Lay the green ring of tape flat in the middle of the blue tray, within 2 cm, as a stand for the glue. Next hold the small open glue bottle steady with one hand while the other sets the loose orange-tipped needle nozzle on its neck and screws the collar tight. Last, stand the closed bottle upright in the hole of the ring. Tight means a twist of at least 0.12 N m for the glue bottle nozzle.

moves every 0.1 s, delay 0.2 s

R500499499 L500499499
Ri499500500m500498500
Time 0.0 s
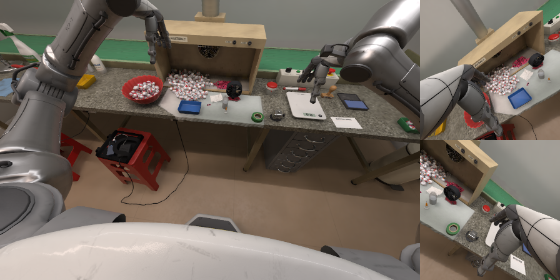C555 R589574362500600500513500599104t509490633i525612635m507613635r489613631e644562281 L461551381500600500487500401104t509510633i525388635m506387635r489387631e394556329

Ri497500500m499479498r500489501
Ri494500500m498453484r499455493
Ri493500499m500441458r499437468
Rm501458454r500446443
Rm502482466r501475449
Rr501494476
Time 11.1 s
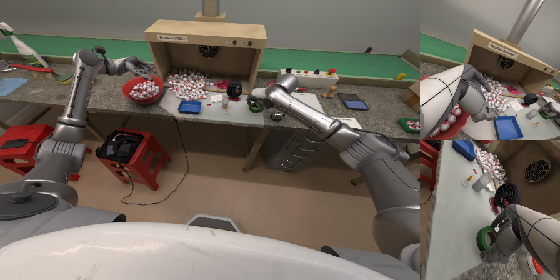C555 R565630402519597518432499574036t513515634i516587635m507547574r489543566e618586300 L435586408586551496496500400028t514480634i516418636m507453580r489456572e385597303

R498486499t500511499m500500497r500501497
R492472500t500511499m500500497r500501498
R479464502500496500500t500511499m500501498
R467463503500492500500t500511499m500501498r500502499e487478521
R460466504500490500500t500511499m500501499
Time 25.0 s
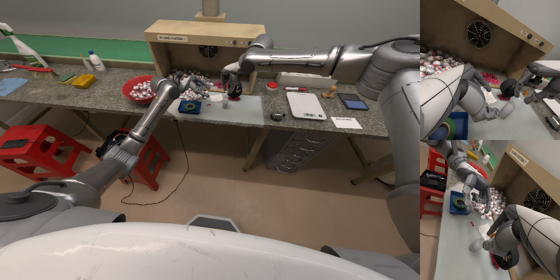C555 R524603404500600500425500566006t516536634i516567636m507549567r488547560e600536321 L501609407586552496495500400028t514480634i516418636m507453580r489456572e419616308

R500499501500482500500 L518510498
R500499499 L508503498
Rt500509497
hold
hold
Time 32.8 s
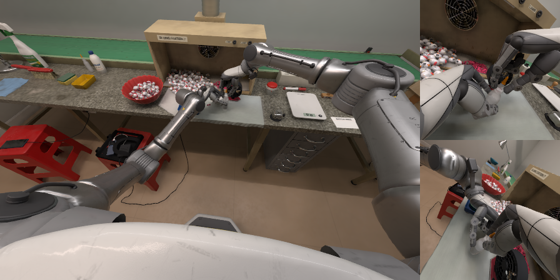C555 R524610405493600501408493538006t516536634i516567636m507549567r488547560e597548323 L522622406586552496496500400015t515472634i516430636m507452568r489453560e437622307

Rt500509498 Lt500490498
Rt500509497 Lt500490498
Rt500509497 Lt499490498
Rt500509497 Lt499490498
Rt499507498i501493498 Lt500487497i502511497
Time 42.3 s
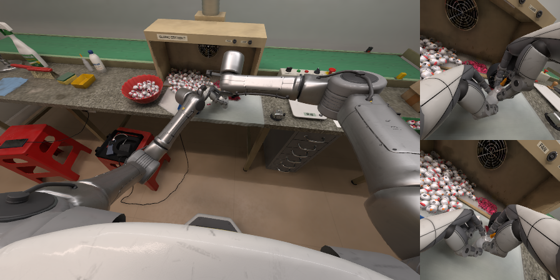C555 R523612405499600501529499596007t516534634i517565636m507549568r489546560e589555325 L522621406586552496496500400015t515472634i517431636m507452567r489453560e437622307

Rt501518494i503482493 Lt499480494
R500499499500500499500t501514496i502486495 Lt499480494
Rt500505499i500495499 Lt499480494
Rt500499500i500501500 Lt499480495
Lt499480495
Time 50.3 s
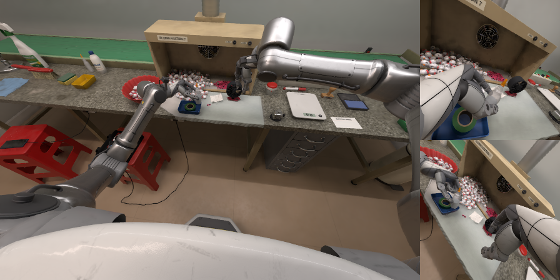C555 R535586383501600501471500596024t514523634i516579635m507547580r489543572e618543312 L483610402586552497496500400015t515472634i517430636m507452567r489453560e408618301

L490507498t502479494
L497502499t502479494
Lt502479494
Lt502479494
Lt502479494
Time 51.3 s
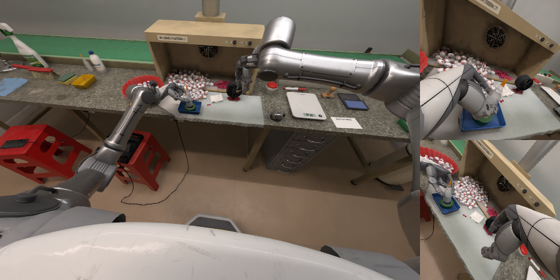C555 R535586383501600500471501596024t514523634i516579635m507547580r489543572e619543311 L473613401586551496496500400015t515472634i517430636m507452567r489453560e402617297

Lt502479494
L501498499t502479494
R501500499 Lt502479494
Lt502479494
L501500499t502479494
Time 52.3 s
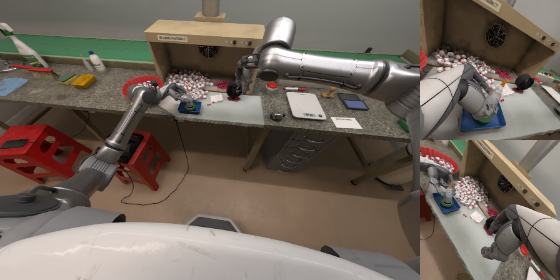C555 R536586383501600499470501595024t514523634i516579635m507547580r489543572e619543311 L474614402585552496496499400015t515472634i517430636m507452567r489453560e402617298

L500504499t502479494
L500505499t502479494
L500504499t502479494
L500504499t502479494
L501504499t502479494
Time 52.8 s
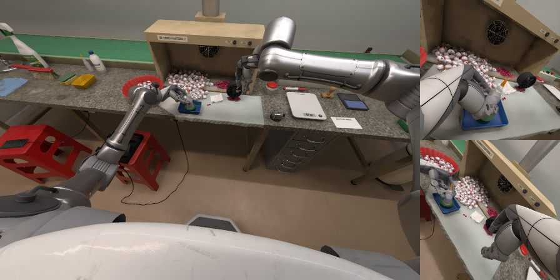C555 R536586383501600499470501595024t514523634i516579635m507547580r489543572e619543311 L474617402585553495496498400015t515472634i517430636m507452567r489453560e403617298

L501504499t502479494
L500504499t502479494
L500504499t502479494
L501503499t502479494
Lt502479494
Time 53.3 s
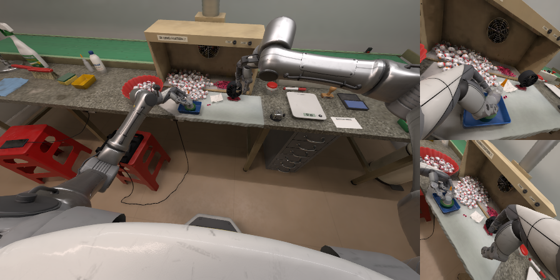C555 R536586383501600499470501595024t514523634i516579635m507547580r489543572e619543311 L474620402585553495496498400015t515472634i517430636m507452567r489453560e403618297

Lt502479494
Lt502479494
Lt502479494
Lt501488497i501511497
Lt500499500i500501500
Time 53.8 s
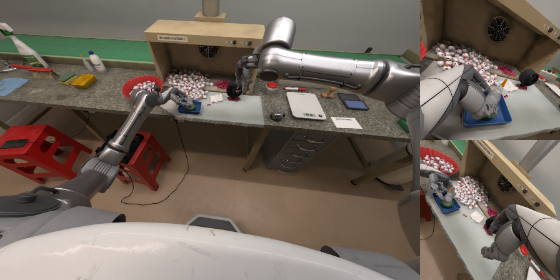C555 R536586383501600499470501595024t514523634i516579635m507547580r489543572e619543311 L474621402585553495496498400015t515472634i517430636m507452567r489453560e403618297

Lt500501500i500499500
hold
Lt500501500i500499500
L500499499
Lt499504500i500496500
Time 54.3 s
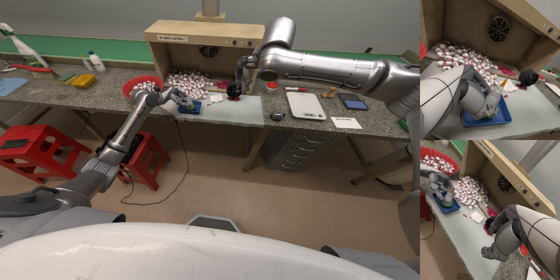C555 R536586383501600499470501595024t514523634i516579635m507547580r489543572e619543311 L474621402585553495496498400018t515474635i517428636m507452567r489453560e403618297

Lt499507499i500492499m500501506r500502505
Lt499508499i500490499r500503507
Lt499508500i500490500m500500506r500503507
Lt499504500m500500507r500501506
hold
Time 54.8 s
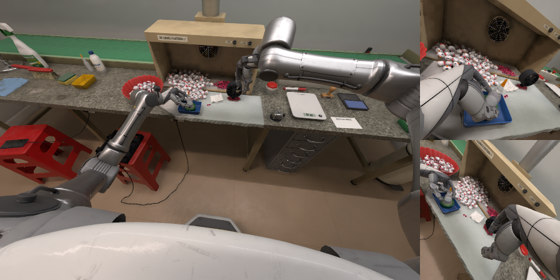C555 R536586383501600499470501595024t514523634i516579635m507547580r489543572e619543311 L474621402585553495496498400027t514480634i517421635m507453572r489455565e403618297

Lm499500505r500500503
hold
L495496499
L485489500
L475483499
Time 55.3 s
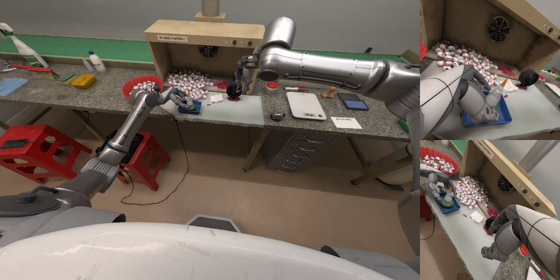C555 R536586383501600499470501595024t514523634i516579635m507547580r489543572e619543311 L474621402585553495496498400034t513484634i517415636m506453580r489456571e403618297

L470477498
L468473494
L470468488
L474468485
L481473486
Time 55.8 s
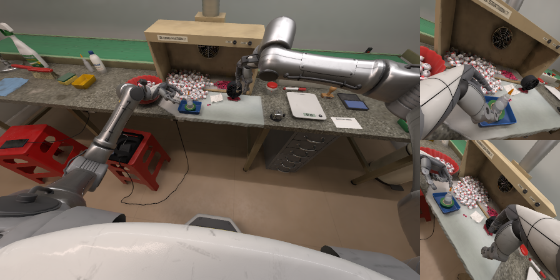C555 R536586383501600499470501595024t514523634i516579635m507547580r489543572e619543311 L461612401585553495496498400034t513484634i517415636m506453580r489456571e395613296

L488482490
L495491495
hold
hold
hold
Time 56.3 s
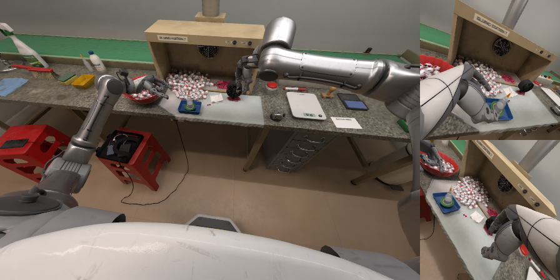C555 R536586383501600499470501595024t514523634i516579635m507547580r489543572e619543311 L452601396585553495496498400034t513484634i517415636m506453580r489456571e386608292

hold
hold
hold
hold
hold
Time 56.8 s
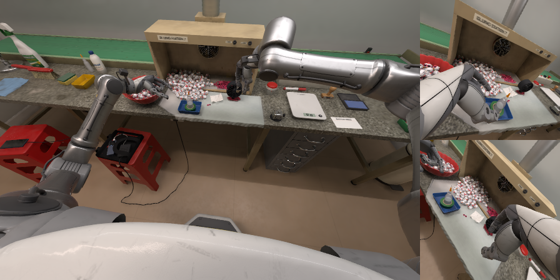C555 R536586383501600499470501595024t514523634i516579635m507547580r489543572e619543311 L452601395585553495496498400034t513484634i517415636m506453580r489456571e386608292

hold
hold
hold
hold
hold
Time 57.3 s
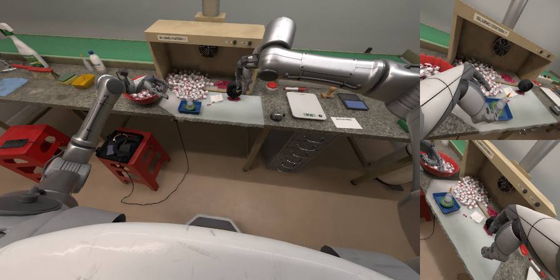C555 R536586383501600499470501595024t514523634i516579635m507547580r489543572e619543311 L452601396585553495496498400034t513484634i517415636m506453580r489456571e386608292

done
